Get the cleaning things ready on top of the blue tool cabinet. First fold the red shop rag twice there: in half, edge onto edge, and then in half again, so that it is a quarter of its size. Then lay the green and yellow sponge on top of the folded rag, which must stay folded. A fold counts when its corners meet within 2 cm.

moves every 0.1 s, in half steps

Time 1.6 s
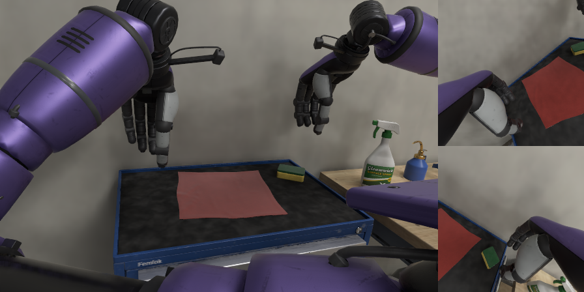C519 R576558476500600500478500598067t526534718i537627719m507628719r478628713l452632691e704514436 L465568422501600499522498403066t527465718i537373719m507372719r478372713l452368691e421559298

R442538470501502502500t500498500i500499500m500499500r500497500l500495500e437534502 L523526539504504499500t500498500m500504500r500503500l500501500
R445538471501502502500t500504499i500495499m500498499 L520528537t500497500
R447540472501502502500t500503500i500499500m500498500 L520528537504502499500i500502500
R447540472501502502500t500507500i500497500 L522530537504504501500t500493499i500504499m500503499r500501500
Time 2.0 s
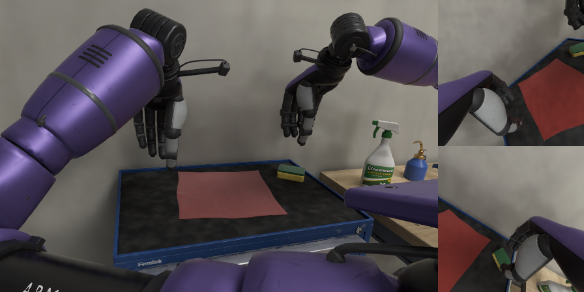C519 R563567471500600499480501598060t526538717i537624719m507626719r478626713l452629691e692518436 L469575431501600499520498402060t527462718i536376719m507375719r478373713l452370691e424562305

R447542470501502502500t501514498i500494499m500497499 L522530537t499499500i500499500m499500500
R448544474t500502500i500499500m500499500 L521532535i500498500
R452546475t500497500i500503500 L519534534504502499500m500499501
R454550474501502502500m500501501 L518536532t500501500
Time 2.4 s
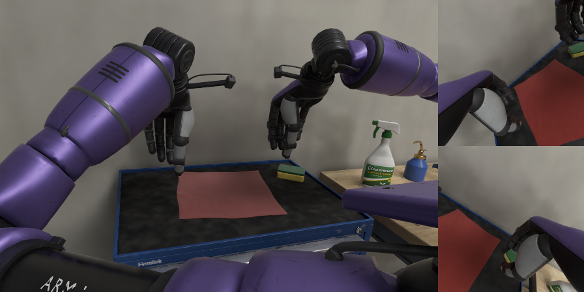C519 R552577466500600499482501598056t527541717i537623719m507625719r478626713l452629691e682522434 L473582439502600499518499402059t526461718i536375719m507375719r478374713l452370691e427566311

R455552476 L517538530e517522528
R458554477 L517540528
R462556478501500504500 L517540528503502501500
R467550480 L515536524
